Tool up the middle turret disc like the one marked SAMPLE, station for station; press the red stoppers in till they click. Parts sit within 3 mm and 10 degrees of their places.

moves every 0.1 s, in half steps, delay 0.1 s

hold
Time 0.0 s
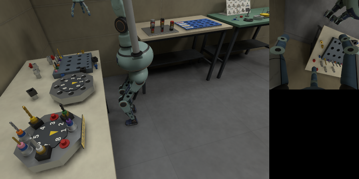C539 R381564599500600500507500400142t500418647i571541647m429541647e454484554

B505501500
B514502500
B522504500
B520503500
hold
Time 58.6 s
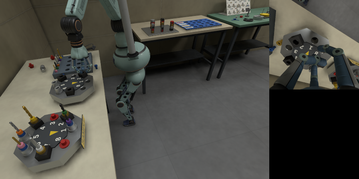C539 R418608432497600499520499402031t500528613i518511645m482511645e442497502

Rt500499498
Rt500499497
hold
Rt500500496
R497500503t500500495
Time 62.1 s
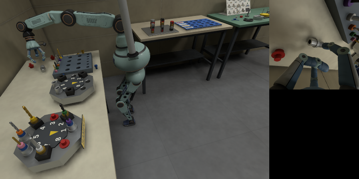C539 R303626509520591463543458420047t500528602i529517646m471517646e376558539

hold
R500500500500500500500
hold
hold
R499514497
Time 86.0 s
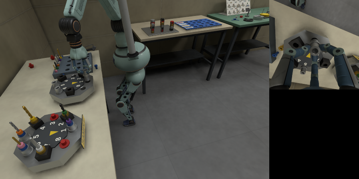C539 R418609432500600500506500400021t500481647i521511647m489508645e441498502

R489512495509500486500
R489516495t501529482i467474472m521486484
R496520498502500496500t501529482m520486485
R501524503t501529482
R501532503t501529482
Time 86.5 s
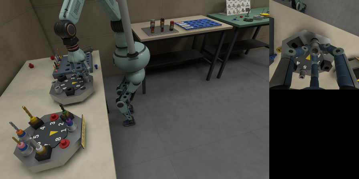C539 R416612431506600504506503400021t500481647i521511647m489508645e438501498

R498534499t501529482m520486486
R498532499t502529482
R500520500t502529482m519486486
Rt502529482
Rt502529482
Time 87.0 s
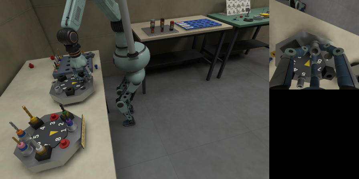C539 R416621431506600503506503400021t500481647i520511647m489508645e436505494

Rt502529482m519487487
R500502500t501523488i473479481m514490491
Rt500508496i490492495m505496497
R500496500t500499500i501500500m499500500
R499480502t500497500i503501500m497501500
R495460506t500496500i504502500m496502500
R475452526500496500500t500487499i510506499m485508500
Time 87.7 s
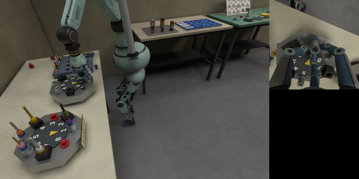C539 R416618432506600503506503400026t500478647i523513647m487509645e436504495

R451458543499492502500t500489499i508505499m486507501
R436476556498488504500t500492500i503502500
R429494562497484503500t500498500
R431506563498482504500
R431512563498482504500
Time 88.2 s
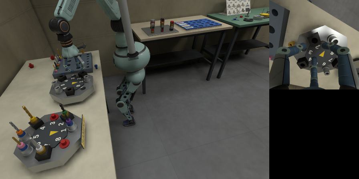C539 R401611445504600501517501401049t500467646i529516647m473516646e434498506

R431518563497482505500
R431526563497484505500
R438536557500486504500
R446544550501490503500
R462546533499494502500
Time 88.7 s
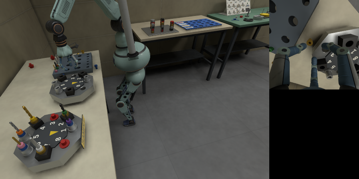C539 R384618462501600500532500405048t500467646i528516647m473516646e427499512

R479544517
R493530506
R499516502m499500501
R500506500
hold
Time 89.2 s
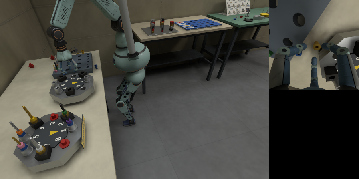C539 R379626465501600500533499406049t500467646i528516647m472516646e422502511

hold
Rt500511503i501501500m499501500
Rt500518498
Rt500526490
Rt500529484
Rt500527481
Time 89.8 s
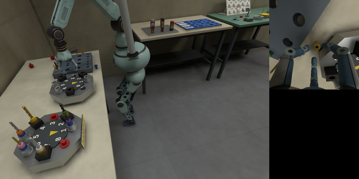C539 R379626465500600500533500406042t500480647i529517647m471517647e422502511

Rt500521483
Rt500518484
Rt500515486
Rt500513482
Rt500509486
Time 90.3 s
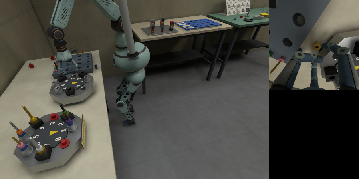C539 R379626465500600500533500406040t500517621i529517647m471517647e422502511

Rt500504492
Rt500501495
R500502500t500500496
R500512500t500500495
R500522500t500500496
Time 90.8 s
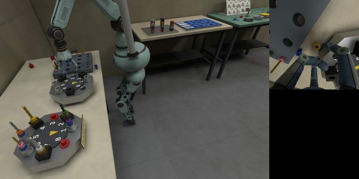C539 R379627465500600500533500406047t500528604i529517647m471517647e422502511

R500530500
R500532500
R500528500
R500522500t500500501
R500510500
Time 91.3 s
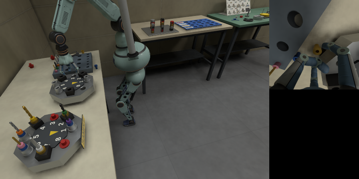C539 R379634465500600500533500406047t500528599i529517647m471517647e419506508

Rt500500502
Rt500501502
hold
Ri492495500m508495500
Ri489494500m511493500
hold
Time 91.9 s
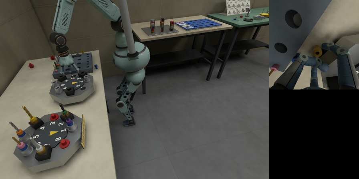C539 R379635465500600500533500406044t500529602i526515647m474515647e418507508

hold
Ri497498499
Ri495497499m504499499
Ri493497498m506499498
Ri492496497m507499497
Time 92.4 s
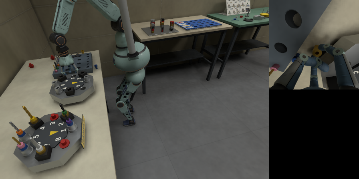C539 R379635465500600500533500406033t500529602i520511647m480511647e418507508

Ri491497496m509499496
Ri490498496m510499496
Ri489500496m510499496
hold
hold
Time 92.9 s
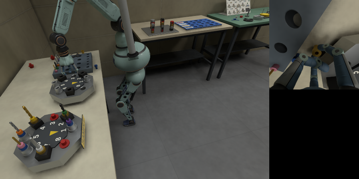C539 R379635465500600500533500406031t500529602i519509647m481510647e418507508

R501474498
R499446497
R498418490
R499406479
R494406460
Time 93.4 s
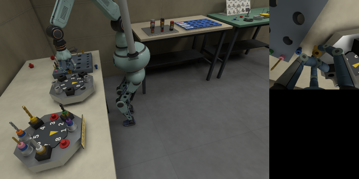C539 R379625464500600499533499406032t500529602i518510647m481510647e422502511

R490418440
R486440421
R485466414503500499500
R488492426
R492512450
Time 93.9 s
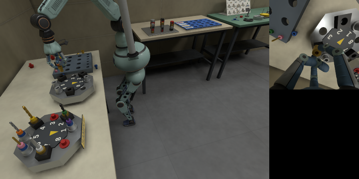C539 R376606445500600501533501406032t500529602i518510647m481510647e425503507

R496516476
R498512495
R500508500
hold
hold
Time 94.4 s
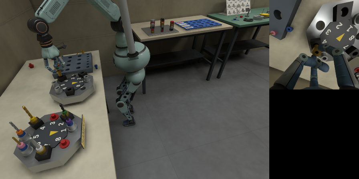C539 R375609440501600501533501406032t500529602i518510647m481510647e423507502

hold
R499500502
R499504502
R499512502
R499518502
R500520500
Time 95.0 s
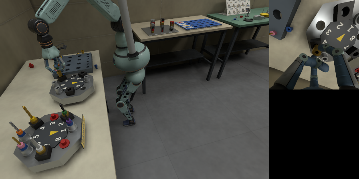C539 R375610441500600501533501406032t500529602i518510647m481510647e422507501

R500522500
R500524500
R500522500
R500512500
R500504500
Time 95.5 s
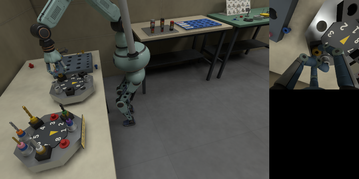C539 R375616441501600501533501406032t500529602i518510647m481510646e421509500

hold
hold
Ri510506500m491505500
Ri509505498m491505499
Rm491505498
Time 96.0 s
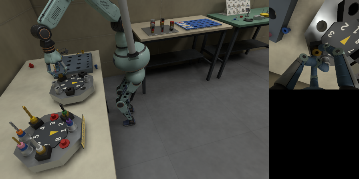C539 R375617441500600501533500406035t500529602i521512646m479512646e421510500

Ri508505499m492505499
Ri503502501m497502501
Ri501501502m500501502
hold
Rm502499501
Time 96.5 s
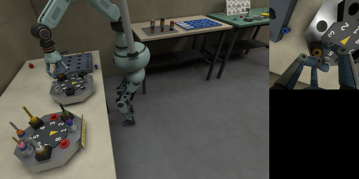C539 R375617441500600501533500406048t500529602i529516646m470517646e421510500

Ri499500500
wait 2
R500488500
R500476500
R500468500
R500466500
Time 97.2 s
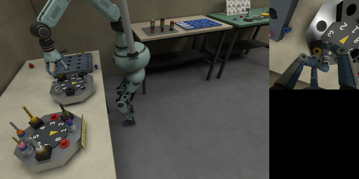C539 R375614441500600501533500406046t500529602i528516647m472516647e422509500

R500478500
R500492500
hold
hold
R492494516t500488518i495497500m505497500
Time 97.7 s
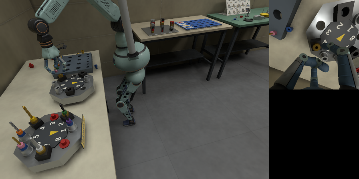C539 R375610441500600501533500406046t500529602i528516647m472516647e423507502

R484492534500502500500t500454541i498499500m502499500
R472504555500506500500t500448539
R464522569500510500500t500455526
R461536574500512500500t500476508
R464542572499512502500
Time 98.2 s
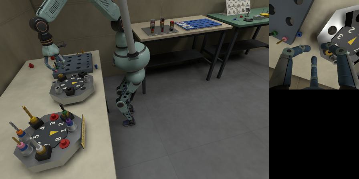C539 R369612454501600500528500404039t500476645i526515647m474515647e421505507

R468546569499510502500
R469548563500508500500
R476546546500506500500t500499501
R486538526
R494526513
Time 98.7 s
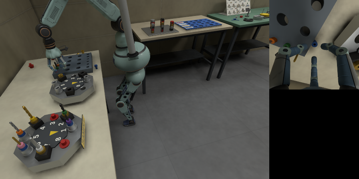C539 R361624469500600499520499402044t500470646i526515647m474515647e415507512

R499516502
R500508500
hold
hold
hold
Rt500512502
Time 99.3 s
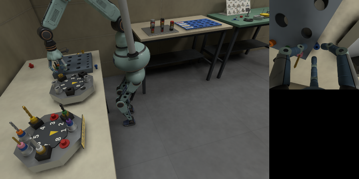C539 R360627470500600500521500402044t500470647i526515647m474515647e413508512

Rt500522495
Rt500529486
Rt500530481
Rt500526478
Rt500520482
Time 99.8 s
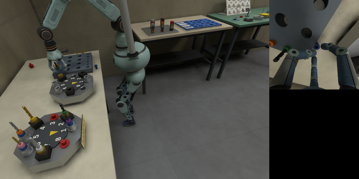C539 R360627470500600500521500402026t500503633i526515647m474515647e413508512

Rt500517483
Rt500514485
Rt500510484
Rt500505489
Rt500501494
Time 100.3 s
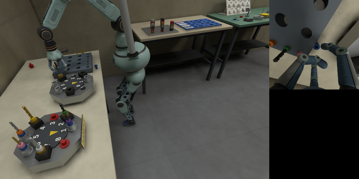C539 R360627470500600500521500402042t500527609i526515647m474515647e413508512

Rt500499496
Rt500499496
R500510500t500500496
R500522500
R500530500t500500499
R500532500
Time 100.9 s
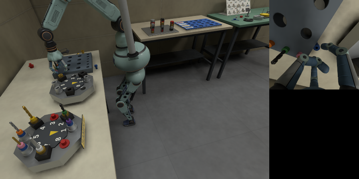C539 R360629470500600500521500402042t500528599i526515647m474515647e412509511

R500528500t500500501
R500518500
R500510500
Rt500500502
hold
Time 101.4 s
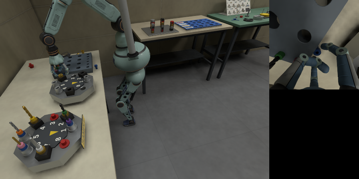C539 R360635470500600500521500402042t500528600i526515647m474515647e410512510

Rt500501502
Ri491495500m509495500
Rt500500501
hold
hold
Ri497498500m502499500
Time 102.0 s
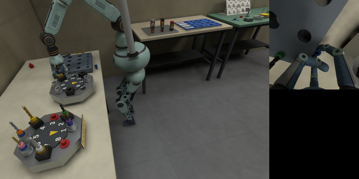C539 R360635470500600500521500402031t500528603i519511647m482511647e410512510

Ri495497499m504498499
Ri493496499m505497498
Ri492496498m507496497
Ri491496497m507496496
Ri491496496m508496496
Ri491497494m509497495
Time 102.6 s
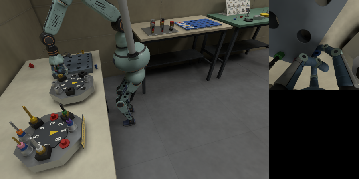C539 R361635470500600500521500402029t500528603i517509648m482509647e410512510

hold
hold
R500476500
R501448498
R504424486
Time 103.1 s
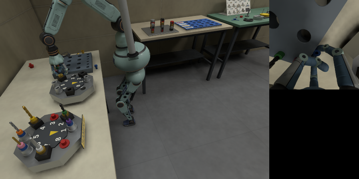C539 R360634470500600500521500402028t500528603i517509646m483509646e410511510

R509412471
R514418451
R518428433
R520444419498500499500
R523458412496500498500
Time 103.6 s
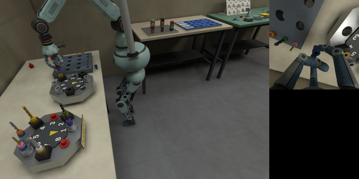C539 R363613460500600500521500402028t500528603i517508645m483508645e418505511

R526470406496500498500
R525478404496500498500
R525486404496500498500
R523492407496500498500
R518504427
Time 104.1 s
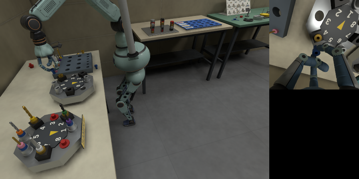C539 R369605437501600497520497402028t500528603i517508645m483508645e420510500

R514514451
R506516477
R502512492
R500506500
R499502502498500499500
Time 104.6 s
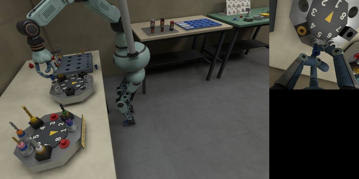C539 R373607423501600496520496402028t500528603i517508645m483508645e420516492

hold
hold
R500508500
R499516497
R499520497
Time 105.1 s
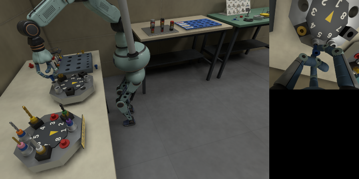C539 R373608423502600496520495402028t500528603i517508645m483508645e420516492

R500522500
R500530500501500503500
R500532500
R500522500
hold
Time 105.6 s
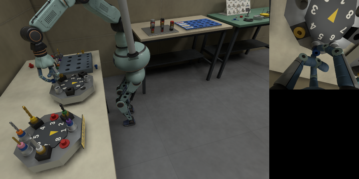C539 R373615423501600496521496402028t500528603i517508645m483508645e419519491

Ri499503503m501503502
Ri499505504m502504503
R500504500i510508502m492507501
Ri507506498m492505498
Ri508505498m491503498
